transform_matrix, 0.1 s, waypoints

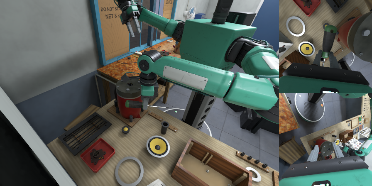R 488 -186 432, -17 50 -85, -29 80 53, 48. L 603 154 208, 2 -2 -100, -48 -88 1, 26. Base. Camera 837 516 602, -39 -69 -61, -88 46 4
right matrix: -0.942 -0.289 -0.172 0.488 -0.337 0.799 0.498 -0.186 -0.006 0.527 -0.850 0.432; gripper: 0.048
left matrix: 0.877 -0.480 0.016 0.603 -0.480 -0.877 -0.018 0.154 0.023 0.008 -1.000 0.208; gripper: 0.026
base: 0.000 0.000 0.000

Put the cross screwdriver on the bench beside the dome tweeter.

right matrix: -0.941 -0.293 -0.169 0.488 -0.338 0.805 0.488 -0.186 -0.007 0.517 -0.856 0.432
left matrix: 0.997 0.080 -0.001 0.625 0.080 -0.997 0.001 0.168 -0.001 -0.001 -1.000 0.115; gripper: 0.000
base: 0.000 0.000 -0.001
